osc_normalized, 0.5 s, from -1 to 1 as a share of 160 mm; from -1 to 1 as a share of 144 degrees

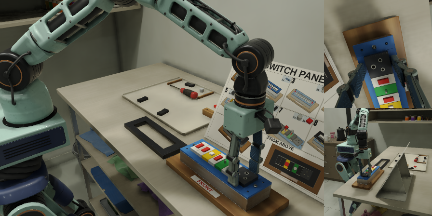R 396 -484 86, 1 1 -100, -100 1 -1, 59. Base. Camera -74 -866 545, 49 76 -44, 82 -56 -6

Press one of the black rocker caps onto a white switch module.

[0.000, 0.016, 0.125, 0.000, 0.000, 0.000, 0.15, 0.000, 0.000, 0.000]
